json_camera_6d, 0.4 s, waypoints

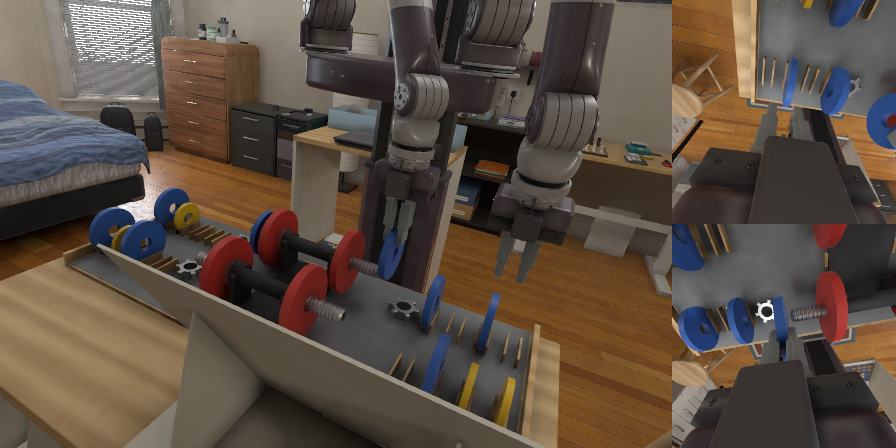R 101 17 678, -11 91 41, -87 -28 40, 12. L 262 66 597, -2 84 55, -88 -28 39, 20. Base. Camera 455, 9 -90 -43
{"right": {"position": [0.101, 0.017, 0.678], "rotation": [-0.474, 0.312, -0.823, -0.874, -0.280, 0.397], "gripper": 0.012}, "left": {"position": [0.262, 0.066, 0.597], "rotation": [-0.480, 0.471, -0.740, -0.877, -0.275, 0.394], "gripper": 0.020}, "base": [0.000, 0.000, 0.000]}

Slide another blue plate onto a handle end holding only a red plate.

{"right": {"position": [0.098, 0.056, 0.697], "rotation": [-0.474, 0.308, -0.825, -0.874, -0.276, 0.399], "gripper": 0.000}, "left": {"position": [0.263, 0.066, 0.597], "rotation": [-0.480, 0.472, -0.739, -0.877, -0.275, 0.394], "gripper": 0.020}, "base": [0.000, 0.000, 0.000]}
